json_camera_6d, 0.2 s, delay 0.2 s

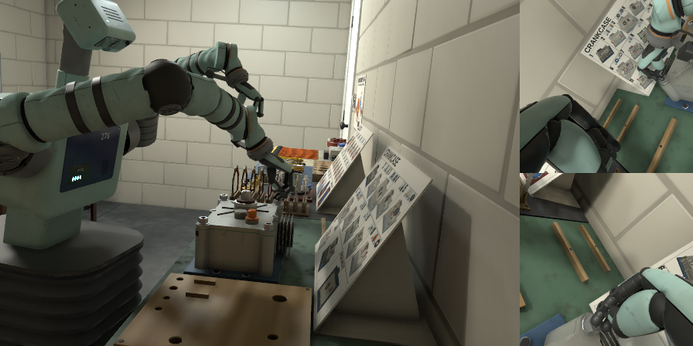R 44 58 1120, -5 98 19, 97 1 23, 0, tips 13 55 93, 17 35 100, 3 39 100. L -28 -139 1283, -6 98 18, -89 -14 44, 0, tips 18 -37 67, 14 -40 105, 5 -37 62. Camera 1241, 6 -98 -18
{"right": {"position": [0.044, 0.058, 1.120], "rotation": [-0.224, -0.192, 0.955, 0.973, 0.006, 0.230], "gripper": 0.000, "thumb": [0.013, 0.055, 0.093], "index": [0.017, 0.035, 0.100], "middle": [0.003, 0.039, 0.100]}, "left": {"position": [-0.028, -0.139, 1.283], "rotation": [-0.457, 0.133, -0.880, -0.887, -0.137, 0.440], "gripper": 0.000, "thumb": [0.018, -0.037, 0.067], "index": [0.014, -0.040, 0.105], "middle": [0.005, -0.037, 0.062]}}

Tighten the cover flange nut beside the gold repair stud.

{"right": {"position": [0.042, 0.057, 1.121], "rotation": [-0.226, -0.192, 0.955, 0.973, 0.005, 0.231], "gripper": 0.004, "thumb": [0.012, 0.030, 0.105], "index": [0.018, 0.048, 0.106], "middle": [0.004, 0.048, 0.105]}, "left": {"position": [-0.030, -0.140, 1.284], "rotation": [-0.457, 0.133, -0.880, -0.888, -0.135, 0.440], "gripper": 0.000, "thumb": [0.018, -0.037, 0.067], "index": [0.014, -0.040, 0.105], "middle": [0.005, -0.037, 0.062]}}
